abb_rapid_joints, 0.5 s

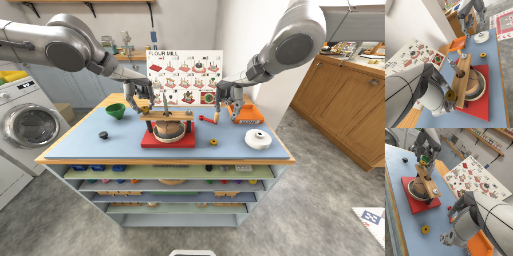R joints 114 74 -86 117 -80 57 -144, 499 -100 153, 0 0 -100, 82 57 0, 27, tips 14 20 134, 16 81 136, 7 47 80, -11 43 71. L joints 130 82 -110 130 109 -42 20, 534 177 148, -2 0 -100, -67 74 1, 13, tips 15 -30 134, 16 -71 136, 7 -49 68, -11 -47 60. Torso joints 551. Camera 140 1 380, 77 1 -63, 2 -100 0
T_ROB_R: MoveAbsJ [114.1,73.6,-86.3,117.1,-80.3,57.4,-143.6], vmax, fine, tool0;
T_ROB_R: g_MoveTo 27.4;
T_ROB_R: Set_thumb [13.6,20.3,134.1];
T_ROB_R: Set_index [16.3,81.0,135.7];
T_ROB_R: Set_middle [6.9,46.8,79.7];
T_ROB_R: Set_ring [-10.7,43.3,71.3];
T_ROB_L: MoveAbsJ [130.1,82.2,-110.3,130.2,109.2,-42.1,20.3], vmax, fine, tool0;
T_ROB_L: g_MoveTo 13.1;
T_ROB_L: Set_thumb [15.3,-30.4,134.0];
T_ROB_L: Set_index [16.1,-70.6,135.6];
T_ROB_L: Set_middle [7.3,-48.8,67.6];
T_ROB_L: Set_ring [-10.7,-46.6,60.3];
Set_torso [550.5];

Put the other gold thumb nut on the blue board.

T_ROB_R: MoveAbsJ [114.0,73.7,-86.4,117.2,-80.5,57.3,-143.5], vmax, fine, tool0;
T_ROB_R: g_MoveTo 27.9;
T_ROB_R: Set_thumb [13.9,20.3,134.1];
T_ROB_R: Set_index [16.2,80.7,135.7];
T_ROB_R: Set_middle [6.9,46.9,79.2];
T_ROB_R: Set_ring [-10.7,43.2,70.7];
T_ROB_L: MoveAbsJ [138.8,75.0,-119.2,139.3,80.0,-59.2,92.2], vmax, fine, tool0;
T_ROB_L: g_MoveTo 0.0;
T_ROB_L: Set_thumb [15.2,-39.2,131.9];
T_ROB_L: Set_index [17.8,-59.1,132.6];
T_ROB_L: Set_middle [7.2,-48.0,68.2];
T_ROB_L: Set_ring [-10.7,-46.7,60.3];
Set_torso [551.6];
